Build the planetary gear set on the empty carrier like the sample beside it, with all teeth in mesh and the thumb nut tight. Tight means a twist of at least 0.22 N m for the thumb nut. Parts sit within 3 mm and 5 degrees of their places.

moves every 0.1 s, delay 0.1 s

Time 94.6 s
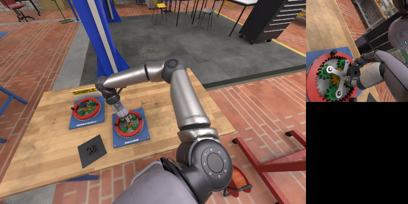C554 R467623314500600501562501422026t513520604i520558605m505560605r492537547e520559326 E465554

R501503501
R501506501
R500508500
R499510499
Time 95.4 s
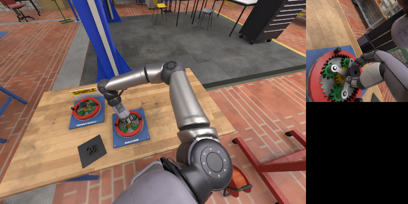C554 R467628314500600501562501422026t513520604i520558605m505560605r492537547e519561326 E465554

Rt500510498
Rt500512497i499495499
Rt500514497i499494499m500492498
Rt500515496m500491497e498495499
R499500498e493483495
Ri499493498e488472491
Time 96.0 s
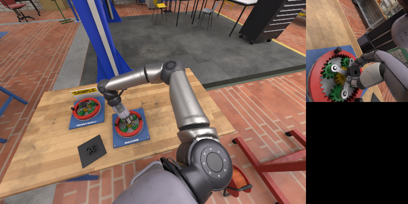C554 R467628314500600501562501422026t513521604i520558605m505560605r492537547e519561326 E465554

Re484465487
Re481464484
Re479465482
Re477467479
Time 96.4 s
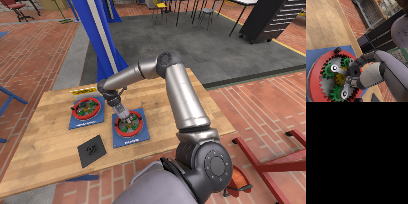C554 R467628314500600501562501422026t513520604i520557605m505560605r492537547e514551322 E465554

Re475469477
Re475472475
R497501496500507500500
R496502494500517501500e494489491
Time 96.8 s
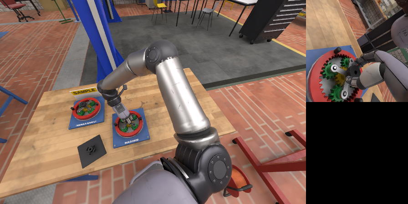C554 R467628314500600501562501422026t513520604i520557605m505560605r492537547e507540315 E465554

R495502494500536501500
R496501494500554501500
R496501495500567500500
R496501496499573500500t497516496i499495499m499494498
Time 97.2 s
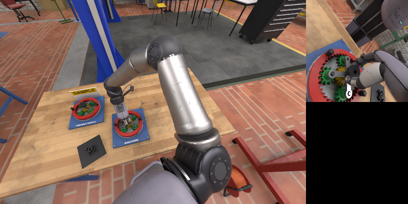C554 R466628313499600502524502403026t515519604i520557605m506559604r492537547e508537314 E465554

R496501497499575500500
R496501498499576500500e543483496
R496501498499576500500e540482491
R496501499499576500500e537483489
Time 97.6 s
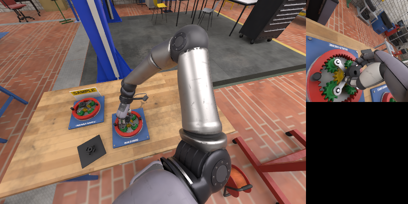C554 R466628313501600501444502417026t515519604i520556605m505558604r492537547e522532315 E465554

R497501499500575501500t496518495m500495499e533487489
R497501500500575500500
R498501500500575500500
R498501501500576500500t500518496i500498500
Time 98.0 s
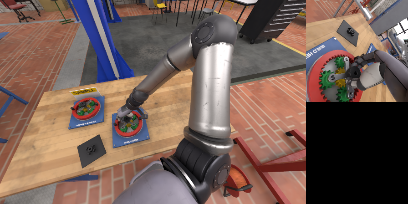C554 R466628312501600500401501489026t511518604i520555604m505558604r492537547e533527311 E465554

R499501501500576500500
R500501501500575500500t503518496
R501501501500575500500t503518496
R501501501500575500500
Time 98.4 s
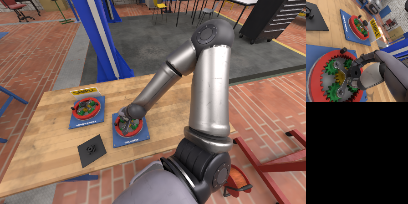C554 R466628312501600499427502568026t510519604i521556605m505560605r492537547e534529313 E465554

R501501500501575500500
R501501500501575500500t502516496i498495499m500492498
R501501499501575499500
R502501498500576499500
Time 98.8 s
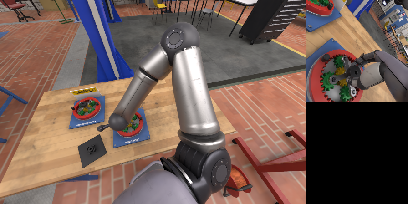C554 R466628313499600499503501600026t511520604i520557605m505560605r492537547e517530312 E465554

R502500497500576499500
R502500496500575500500
R501500496500575500500
R501501496499575500500
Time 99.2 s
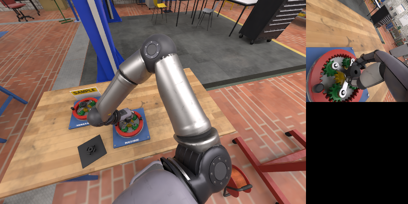C554 R466628313499600500577501563026t512521604i520558606m506560605r492537547e505535311 E465554

R501500495499575500500
R501500495499575500500
R500500495499575500500
R499500495499576500500
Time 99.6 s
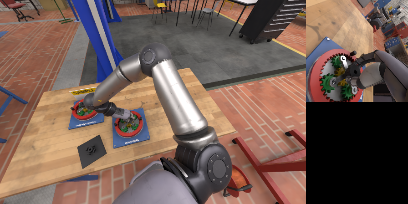C554 R466628313498600501599502483026t514521604i520558606m506560605r492537547e503542314 E465554

R499500495499576500500e530513518
R498500495499575500500e542517521
R498500495499567500500e548520521
R498500495499556500500e546519517
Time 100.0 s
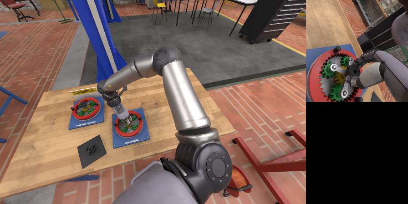C554 R466628313499600502552502415026t515520604i520558606m506559605r492537547e512546319 E465554

R497500496499538500500e533514510
hold
hold
Rt497517495m500494498
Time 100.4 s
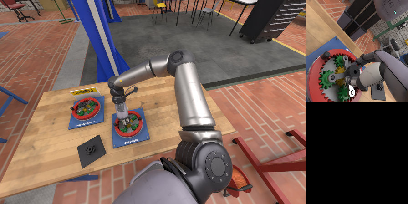C554 R466628313500600502514501401026t515520605i520558605m505559605r492537547e523551324 E465554

hold
hold
R497500496500494500500t498509498i500497499m500497499
R497500497500487500500t500501500i500499500m500499500
R497500497500475500500t500499500i500502500m500502500
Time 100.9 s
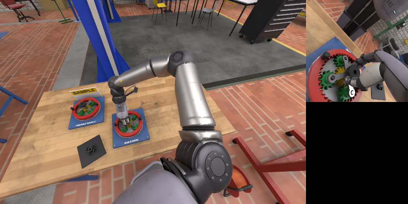C554 R466628313500600501516501401027t515519605i520558605m506559605r492537547e524551324 E465554

R497500497500463500500t499498500i500503500m500503500
R498500498500447500500t498497500i500504500m500505500
R499499498500435500500t497494500i500508500m500507500r500499502
R499499498500427500500t497493499i500508500m500506500r500498505
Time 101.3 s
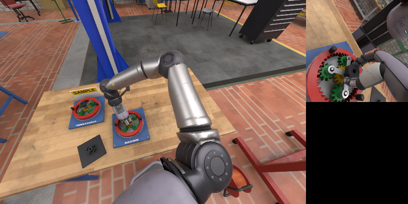C554 R466628313499600501558501418034t515515605i520561605m506562605r492537547e517551323 E465554

R499498498500424500500t498495500r500498505
R499499499500423499500t498498500r500498505
R499499499500423499500t499500500m499501500r500499504
R499499499500423499500
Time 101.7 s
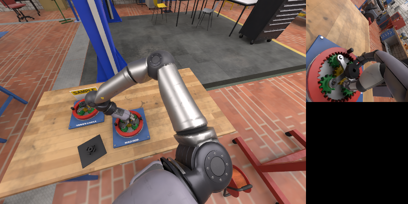C554 R466628313498600500600502491045t513510605i520568605m506567605r492534553e507549320 E465554

R500498499501423500500r500500502
R500498499500423500500
R500498499500423500500r500500501
R500499499500423500500
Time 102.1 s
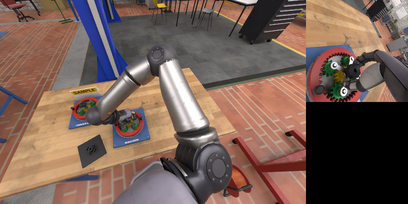C554 R466628312499600499570502572045t513510604i520568605m505568605r492534555e508543317 E465554

R499499499501423500500
R500499498501423500500
R500499498501423500500
R500499497500423500500
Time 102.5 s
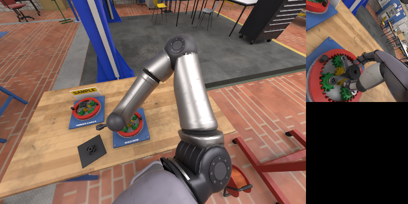C554 R466628312500600498488502599045t513510604i520568605m505568605r492534555e520538318 E465554

R500499498500423500500e569502499
R500499498500424500500
R500499498500425501500
R498499499500428502500
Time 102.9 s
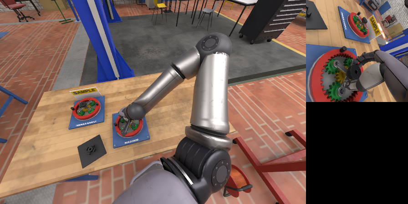C554 R467628311503600499416503554045t513510604i520568605m505568605r492534555e540537317 E465554

R497498501500431502500
R497497503500431502500
R499496502500428501500e433479479
R501497500500425500500e440498490
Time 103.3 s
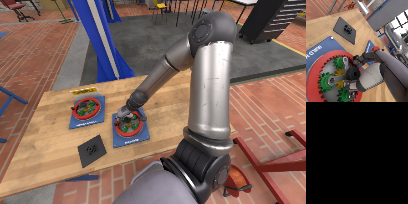C554 R466628312501600501403501476045t513510604i520568605m505568605r492534555e532525310 E465554

R503499499500424499500e447510498
R502500499499423499500e452518502
R501500499499423498500e455520501
R500500499500423498500e457520498
